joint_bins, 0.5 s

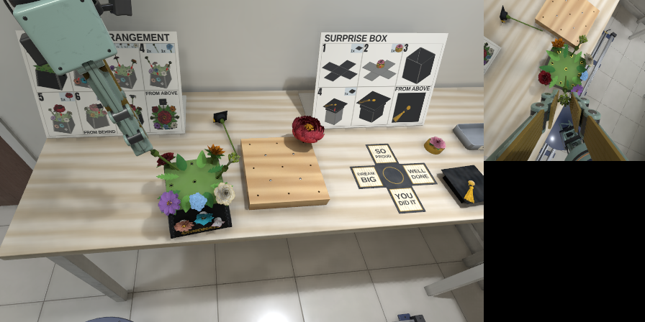R joints -20 24 140 -41 23 -98, 495 78 283, 6 -25 -97, -39 -90 21, 26. Torso joints 244. Base. Camera 340 -270 671, 50 35 -80, 63 -77 6

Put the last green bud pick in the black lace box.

125 141 129 128 126 69 15 128 128 128 128
